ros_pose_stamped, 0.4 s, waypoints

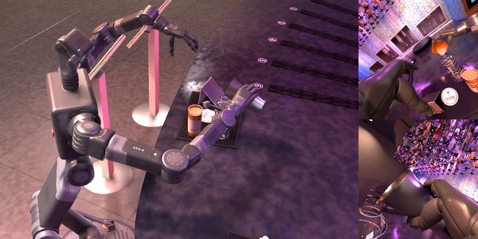R 705 -98 1233, 63 56 -53, 52 21 83, 65, tips 17 7 124, 21 88 125, 3 87 125, -13 86 122, -28 84 109. L 517 188 1331, 30 -20 -93, -77 52 -36, 96, tips 15 12 123, 21 -106 124, 4 -106 125, -13 -107 122, -28 -104 102. Camera -56 -1394 2239, 27 75 -61, 95 -31 3
right_pose: {position: {x: 0.7051, y: -0.0981, z: 1.2333}, orientation: {x: 0.433, y: 0.761, z: 0.457, w: 0.156}}
right_gripper: {position: 0.0653}
right_thumb: {thumb_x: 0.0172, thumb_y: 0.0068, thumb_z: 0.1239}
right_index: {index_x: 0.0205, index_y: 0.0877, index_z: 0.1251}
right_middle: {middle_x: 0.0034, middle_y: 0.0865, middle_z: 0.1253}
right_ring: {ring_x: -0.0130, ring_y: 0.0863, ring_z: 0.1215}
right_little: {little_x: -0.0280, little_y: 0.0836, little_z: 0.1090}
left_pose: {position: {x: 0.5165, y: 0.1884, z: 1.3306}, orientation: {x: -0.463, y: 0.867, z: -0.163, w: 0.086}}
left_gripper: {position: 0.0960}
left_thumb: {thumb_x: 0.0151, thumb_y: 0.0120, thumb_z: 0.1231}
left_index: {index_x: 0.0211, index_y: -0.1057, index_z: 0.1242}
left_middle: {middle_x: 0.0040, middle_y: -0.1062, middle_z: 0.1253}
left_ring: {ring_x: -0.0126, ring_y: -0.1069, ring_z: 0.1215}
left_little: {little_x: -0.0282, little_y: -0.1044, little_z: 0.1022}

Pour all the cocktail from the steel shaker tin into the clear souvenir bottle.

right_pose: {position: {x: 0.7050, y: -0.0981, z: 1.2351}, orientation: {x: 0.433, y: 0.762, z: 0.454, w: 0.158}}
right_gripper: {position: 0.0504}
right_thumb: {thumb_x: 0.0186, thumb_y: 0.0530, thumb_z: 0.1128}
right_index: {index_x: 0.0206, index_y: 0.0608, index_z: 0.1221}
right_middle: {middle_x: 0.0039, middle_y: 0.0722, middle_z: 0.1232}
right_ring: {ring_x: -0.0120, ring_y: 0.0807, ring_z: 0.1209}
right_little: {little_x: -0.0277, little_y: 0.0806, little_z: 0.1094}
left_pose: {position: {x: 0.5164, y: 0.1885, z: 1.3307}, orientation: {x: -0.463, y: 0.867, z: -0.163, w: 0.086}}
